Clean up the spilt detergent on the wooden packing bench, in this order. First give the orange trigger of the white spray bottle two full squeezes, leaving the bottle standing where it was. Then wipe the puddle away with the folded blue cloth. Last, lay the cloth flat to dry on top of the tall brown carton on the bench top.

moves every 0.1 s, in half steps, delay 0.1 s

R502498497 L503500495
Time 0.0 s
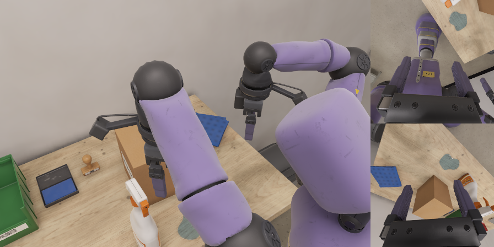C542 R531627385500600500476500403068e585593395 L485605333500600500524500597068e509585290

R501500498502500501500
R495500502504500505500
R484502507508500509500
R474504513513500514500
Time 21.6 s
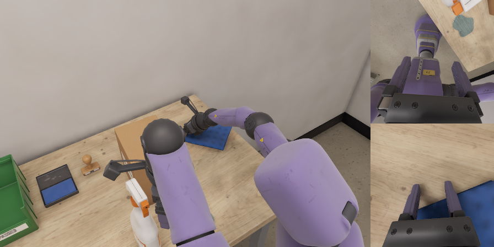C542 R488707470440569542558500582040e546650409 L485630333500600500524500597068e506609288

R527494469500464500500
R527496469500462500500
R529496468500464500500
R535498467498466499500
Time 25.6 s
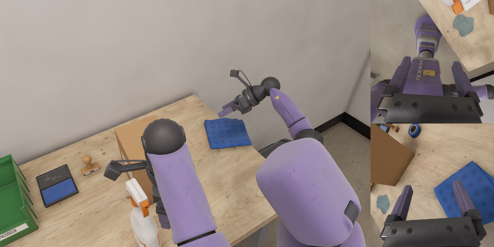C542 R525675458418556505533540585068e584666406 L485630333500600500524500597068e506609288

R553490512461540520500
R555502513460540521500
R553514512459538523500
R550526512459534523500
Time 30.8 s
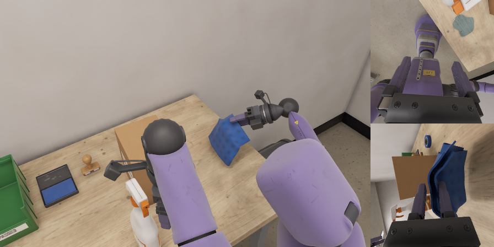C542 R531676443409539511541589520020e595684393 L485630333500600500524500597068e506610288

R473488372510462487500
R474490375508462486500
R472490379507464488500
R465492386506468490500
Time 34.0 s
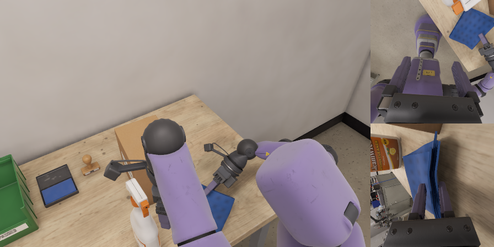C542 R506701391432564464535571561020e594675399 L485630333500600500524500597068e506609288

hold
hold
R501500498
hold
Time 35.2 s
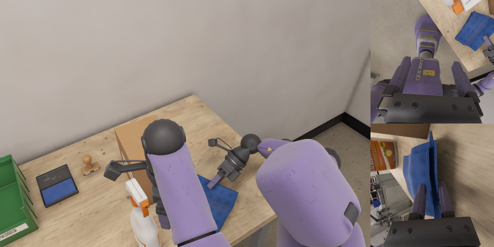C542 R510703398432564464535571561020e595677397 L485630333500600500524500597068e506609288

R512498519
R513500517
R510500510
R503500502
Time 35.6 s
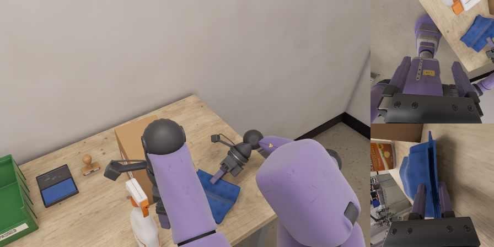C542 R513703402432564464535571561020e596677396 L485630333500600500524500597068e506609288

hold
hold
hold
hold
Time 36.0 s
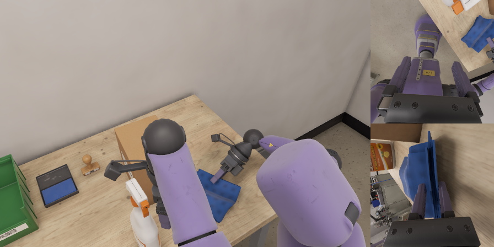C542 R513703403432564464535571561020e596677396 L485630333500600500524500597068e506610288

hold
R501494498
R501472498
R500446496
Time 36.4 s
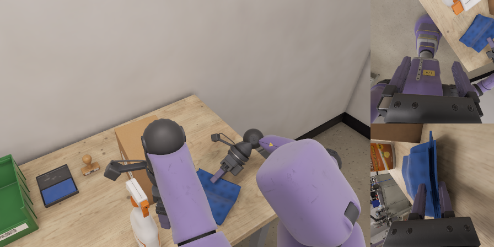C542 R513702403432564464535571561020e596677396 L485630333500600500524500597068e506610288

R499428493
R498416492
R498412492501500503500
R497410494501502503500
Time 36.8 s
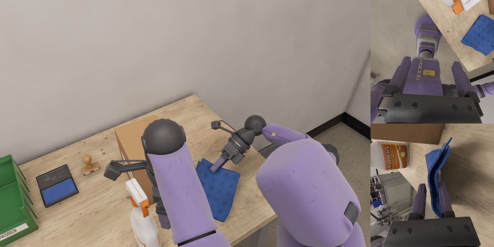C542 R512685402432565465535570562020e594674399 L485630333500600500524500597068e506609288

R495406493497506505500
R495400493493510508500
R495394493489514512500
R496390495487520515500
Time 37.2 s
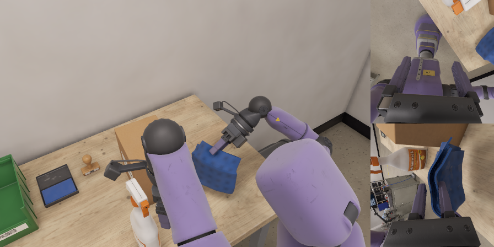C542 R511664401428561468536574557020e590669403 L485630333500600500524500597068e506609288

R497386498486522517500
R497386498486522517500
R497396498487520515500
R499410497489518512500
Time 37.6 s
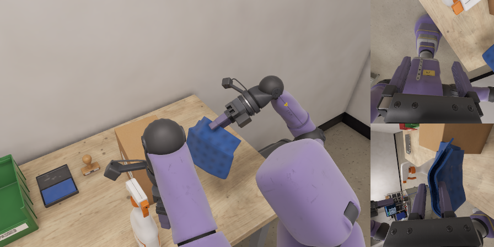C542 R510643402417550474536582545020e584663407 L485630333500600500524500597068e506609288

R502432497490514510500
R502452497493510508500
R501472498
R501490498499502502500
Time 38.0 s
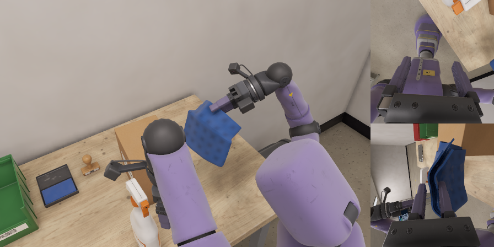C542 R510628402412542480534587535020e579656409 L485630333500600500524500597068e506609288

R502498497
hold
hold
hold
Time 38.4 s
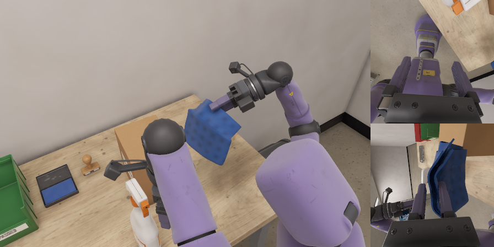C542 R510627402411542481534588534020e579656409 L485630333500600500524500597068e506609288

hold
hold
R504500498
hold
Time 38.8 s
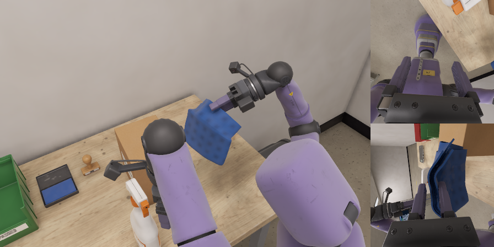C542 R510627402411542480534588534020e579656409 L485630333500600500524500597068e506609288

R502498497
hold
R500514488503496499500
R497542473506490494500
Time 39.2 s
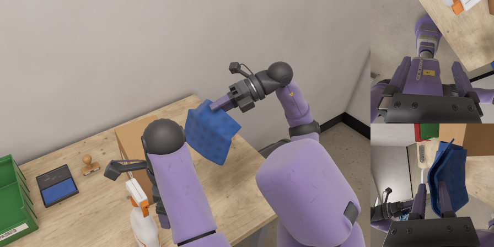C542 R510627401411542480534587535020e579656409 L485630333500600500524500597068e506609288

R494570458510484490500e523524492
R494594446512480486500e527528488
R491602440513478485500e522526489
R484596436512478486500e513512493
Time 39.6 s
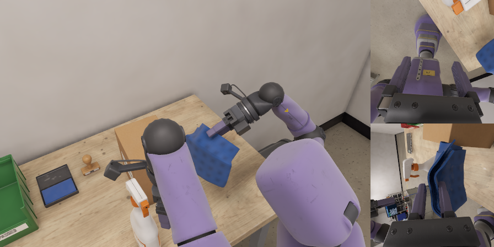C542 R508645392418551473536581546020e584661407 L485630333500600500524500597068e506609288

R476586436511480488500
R471574438510484490500
R466560437507488492500
R464552438506490494500
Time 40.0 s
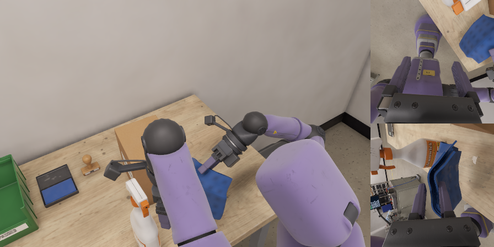C542 R502662380426559468536575556020e584662407 L485630333500600500524500597068e506610288

R466550446505492496500
R473554457505492496500
R489552482
R512546516
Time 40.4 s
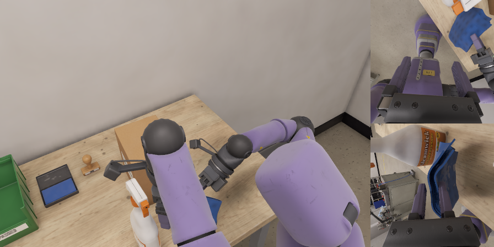C542 R494674369431564465535571562020e576656410 L485630333500600500524500597068e506610288

R524542534e540538486
R522542538e532544484
R518544533501500498500e525538484
R517548528e522526485
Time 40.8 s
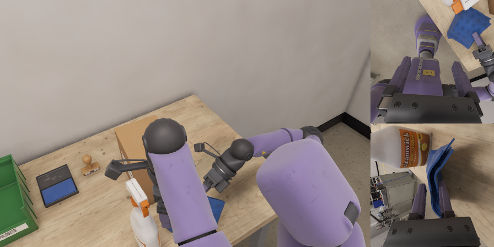C542 R498686376431564465534571562020e583664407 L485630333500600500524500597068e506609288

R514550524e519516488
R513550521e513514489
R513542521e514522487
R515528522e512524486
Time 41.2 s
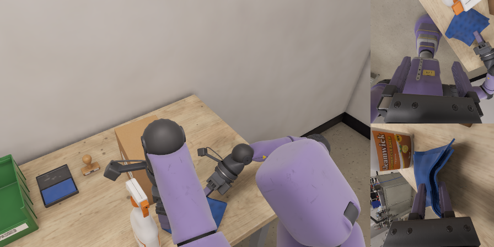C542 R501697382432564465535571562020e589669404 L485630333500600500524500597068e506609288

R517516523
R518510524
R516508525
R515508522
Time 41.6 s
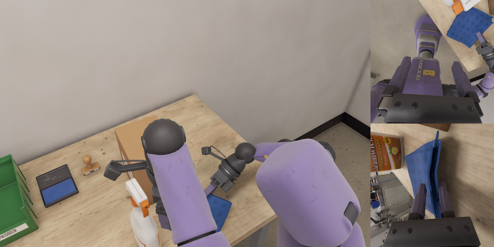C542 R504701387432564465535571562020e592673400 L485630333500600500524500597068e506609288

R512504516
hold
R502500501
hold
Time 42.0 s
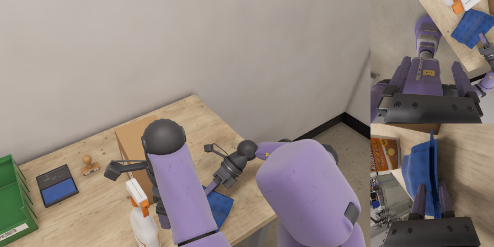C542 R506702391432564465535571562020e594675399 L485630333500600500524500597068e506609288

hold
hold
hold
hold
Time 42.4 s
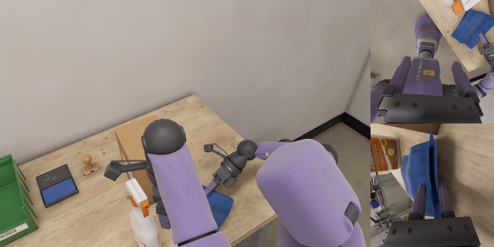C542 R506702391432564465535571562020e594675399 L485630333500600500524500597068e506610288

R501500498
R503500499
R508500507
R510500515
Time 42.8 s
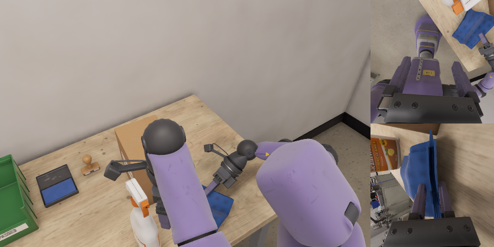C542 R506702391432564465535571562020e594675399 L485630333500600500524500597068e506610288

R512500516
R513500517
R513500517
R512500516
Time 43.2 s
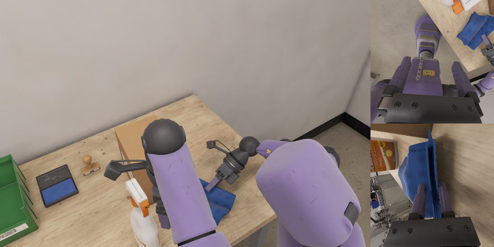C542 R508703396432564465535571562020e595676397 L485630333500600500524500597068e506609288

R511500518
R511500518
R512500519
R513500517
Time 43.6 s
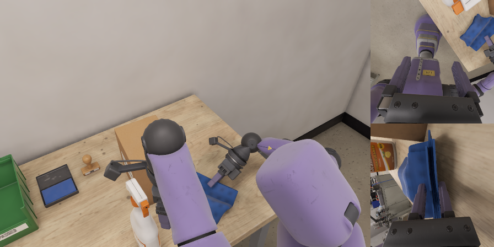C542 R511703400432564465535571561020e596676397 L485630333500600500524500597068e506609288

R512502516
R512502519
R512500519
R512500516
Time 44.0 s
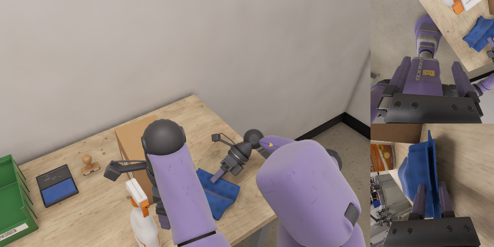C542 R513703403431563464534572561020e596677396 L485630333500600500524500597068e506609288

R507500508
hold
hold
hold
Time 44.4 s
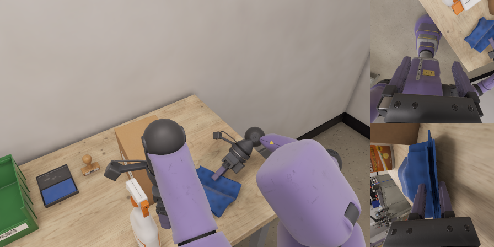C542 R514703406432564465535571561020e596677396 L485630333500600500524500597068e506610288

hold
hold
R503474490
R504446484
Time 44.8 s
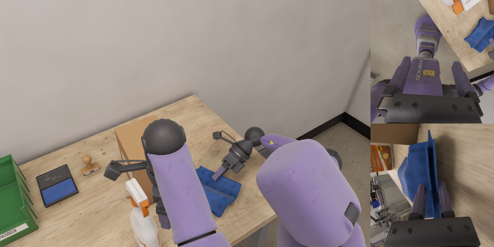C542 R514702406432564465535571561020e596677396 L485630333500600500524500597068e506610288

R505428480
R505418480
R504414481
R502410480499500502500
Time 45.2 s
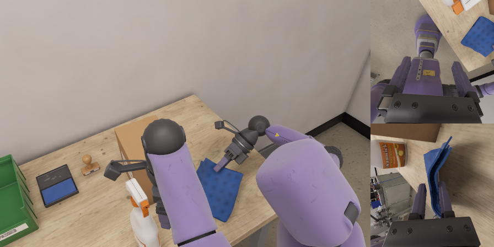C542 R515686402432565466535570562020e596674397 L485630333500600500524500597068e506609288

R502404485497504505500
R500400491493508508500
R496392495489514512500
R494386499485520514500
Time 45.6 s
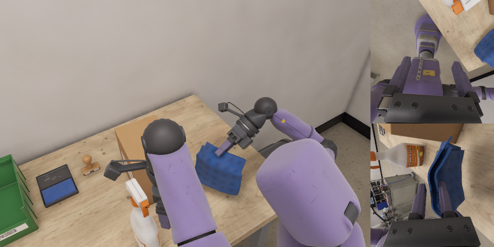C542 R515668400429562467536572559020e593670401 L485630333500600500524500597068e506609288

R496382500484522516500
R496384502486524517500
R499394502487522515500
R499408502488518514500
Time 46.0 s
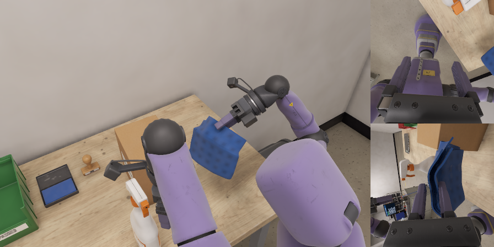C542 R514640402417549475536583544020e586663406 L485630333500600500524500597068e506609288

R497432501491512511500
R497452501493508508500
R498474499497506505500
R501490498
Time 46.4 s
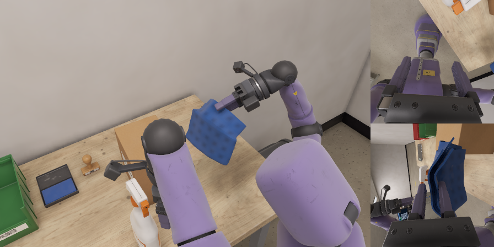C542 R513627403412542480534587535020e581657409 L485630333500600500524500597068e506609288

hold
hold
R473500503496504502500
R441500510494510506500
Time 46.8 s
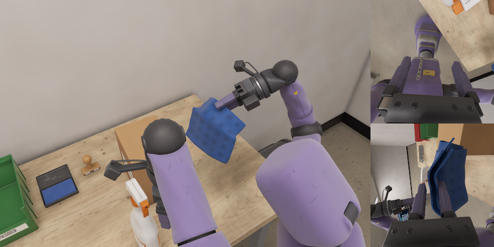C542 R512626403411541481533588535020e581656409 L485630333500600500524500597068e506609288

R416498519492514509500
R398498525489518512500
R390498528488520514500
R392500529489520515500
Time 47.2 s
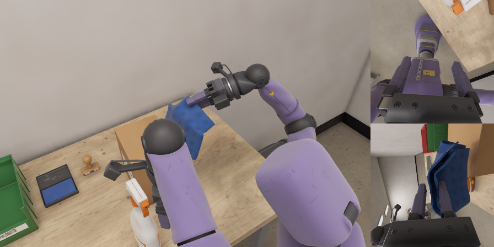C542 R492627408407534488531592524020e576652410 L485630333500600500524500597068e506609288

R398500525489520515500
R408502521490518513500
R442520518496512507500
R479538513500508500500
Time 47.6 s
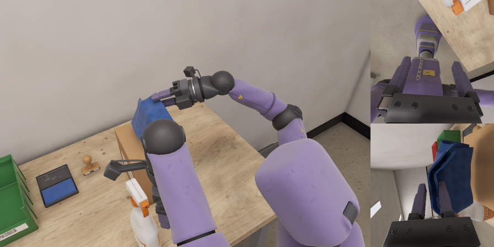C542 R470628414403526498525596514020e565644411 L485630333500600500524500597068e506609288

R511546513505504491500
R529548514509502480500
R526548510511500476500
R516550504511500476500
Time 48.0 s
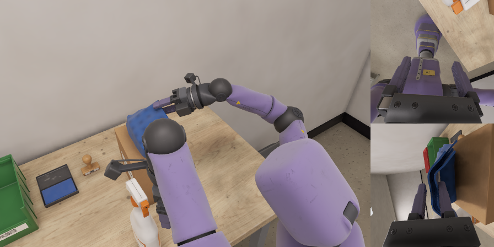C542 R471637418405533502532593516020e567647411 L485630333500600500524500597068e506609288

R506548501510500478500
R502542497510500483500
R498538495508500486500
R498532495507500488500
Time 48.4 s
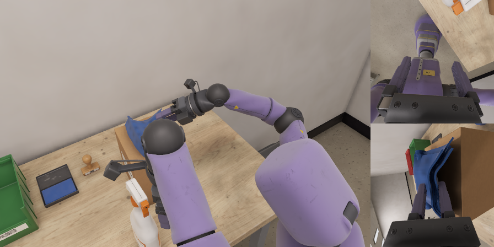C542 R473649419412548505548585524020e567648411 L485630333500600500524500597068e506609288

R500518496504500493500
hold
hold
hold
